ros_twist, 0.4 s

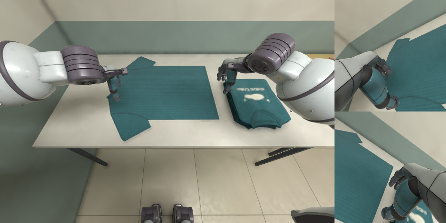R 633 -270 1008, 0 0 -100, 100 0 0, 69, tips 21 13 153, 30 102 154, 6 103 154. L 588 233 1006, 1 0 -100, -97 -26 -1, 71, tips 21 -13 153, 30 -104 155, 6 -104 154. Base. Head 0 56. Camera 183 0 1438, 56 0 -83, 0 -100 0

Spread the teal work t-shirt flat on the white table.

right_twist: {linear: {x: -0.021, y: 0.008, z: -0.048}, angular: {x: 0.00, y: 0.00, z: 0.00}}
right_gripper: {position: 0.059}
right_thumb: {thumb_x: 0.002, thumb_y: 0.023, thumb_z: 0.000}
right_index: {index_x: 0.000, index_y: -0.012, index_z: 0.000}
right_middle: {middle_x: 0.000, middle_y: -0.007, middle_z: 0.000}
left_twist: {linear: {x: -0.050, y: -0.015, z: -0.044}, angular: {x: 0.00, y: 0.00, z: 0.09}}
left_gripper: {position: 0.063}
left_thumb: {thumb_x: 0.002, thumb_y: -0.020, thumb_z: 0.000}
left_index: {index_x: 0.000, index_y: 0.011, index_z: 0.001}
left_middle: {middle_x: 0.000, middle_y: 0.006, middle_z: 0.000}
cmd_vel: {linear: {x: 0.000, y: 0.000}, angular: {z: 0.000}}
head: {pan: 0.00, tilt: 0.00}
